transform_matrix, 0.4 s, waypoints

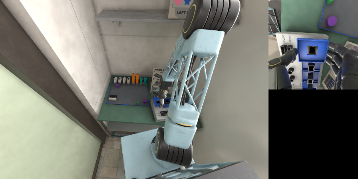R 478 -168 138, 2 0 -100, 100 -9 2, 96, tips 0 -63 176, 30 56 178, 0 56 178, -30 56 178. Base. Camera 15 186 952, 62 -14 -77, -22 -98 0
matrix: 0.085 0.996 0.016 0.478 0.996 -0.085 0.004 -0.168 0.005 0.015 -1.000 0.138; gripper: 0.096; thumb: 0.000 -0.063 0.176; index: 0.030 0.056 0.178; middle: 0.000 0.056 0.178; ring: -0.030 0.056 0.178
base: 0.000 0.000 0.000

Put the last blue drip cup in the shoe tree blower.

matrix: 0.085 0.996 0.016 0.477 0.996 -0.085 0.004 -0.169 0.006 0.015 -1.000 0.136; gripper: 0.080; thumb: 0.000 -0.053 0.176; index: 0.030 0.050 0.178; middle: 0.000 0.050 0.178; ring: -0.030 0.051 0.178
